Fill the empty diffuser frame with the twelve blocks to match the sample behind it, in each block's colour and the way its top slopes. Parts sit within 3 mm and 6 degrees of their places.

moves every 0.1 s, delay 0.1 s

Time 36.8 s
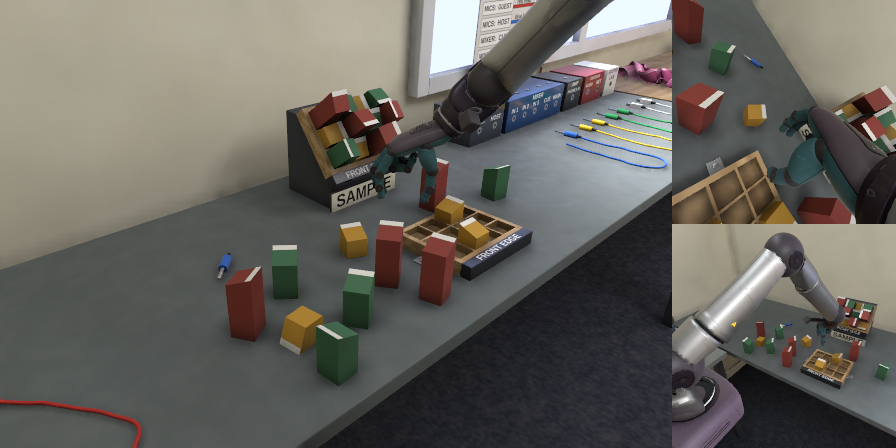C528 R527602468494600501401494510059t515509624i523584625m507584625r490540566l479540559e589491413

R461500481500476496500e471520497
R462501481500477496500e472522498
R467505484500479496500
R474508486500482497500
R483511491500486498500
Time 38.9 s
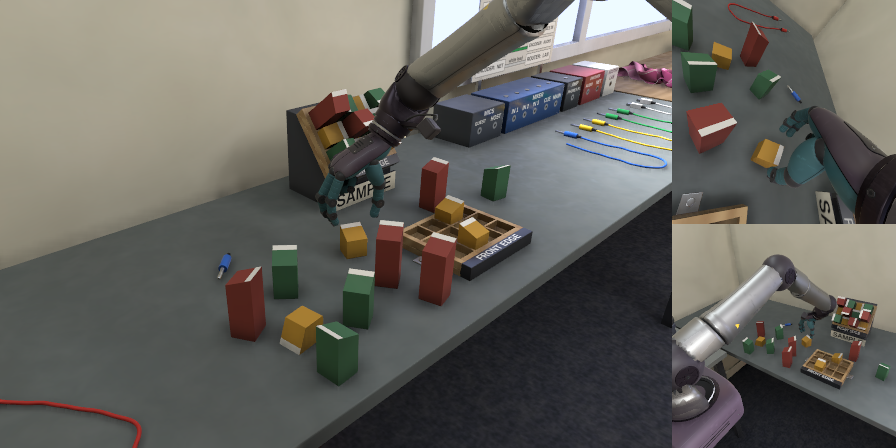C528 R510607459500600500405500468059t515509624i523584625m507584625r490540566l479540559e576504412

R500524499
R500527499
R501522499
R501515499
R501507500
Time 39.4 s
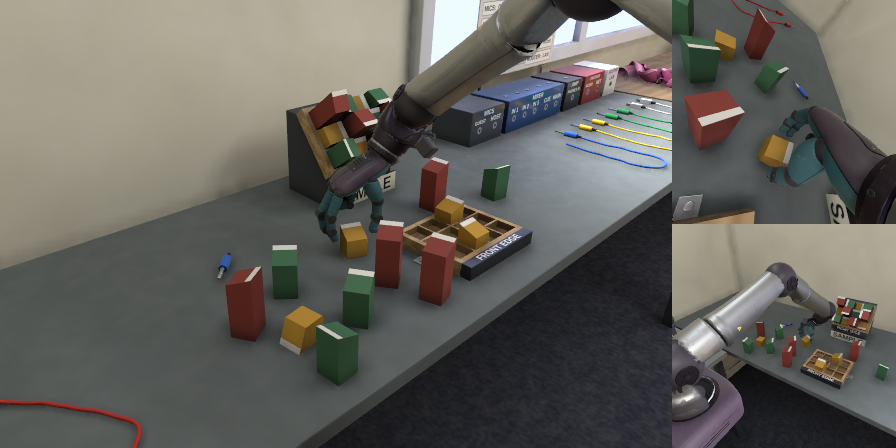C528 R509616459500600499405500467059t515509624i523584625m507584625r490540566l479540559e575511414

hold
R501500500
hold
hold
Rt500513500i500488500m500488500
hold
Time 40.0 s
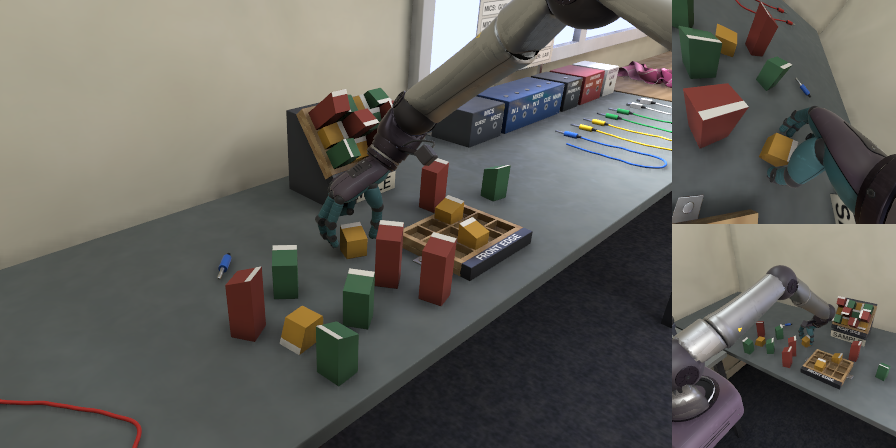C528 R509617459500600500405500467055t515512624i524581626m507581626r490540566l479540559e574512414

Rt500512500i500488500m500488500
Rt500503500
Rt500498500i500499500m500499500
Rt500505499i500498499m500497499r500500499
Rt501513498i499495499m499495498r500500497l500500497
Rt501517496i499492498m499493497
